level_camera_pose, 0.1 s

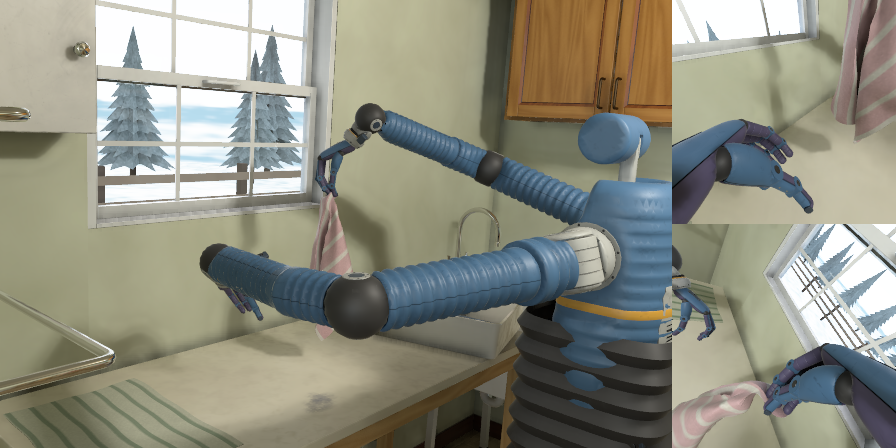R -3 205 1851, 0 100 0, -98 0 21, 0, tips 15 30 144, 23 45 142, 6 42 143, -11 42 138. L -184 498 1617, 46 83 30, 41 10 -91, 56, tips 15 -6 144, 23 -76 142, 6 -77 142, -11 -78 137. Camera 703, 1 16 99, 100 -5 0
R499551713500600500402500521000t500500500i500500500m500500500r500500500 L454624654546583530541510409056t500500500i500500500m500500500r500500500

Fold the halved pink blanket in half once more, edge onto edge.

R499551716500600500400500505000t500515499i498493496m500496497 L457624661555574538548510413056t500499500
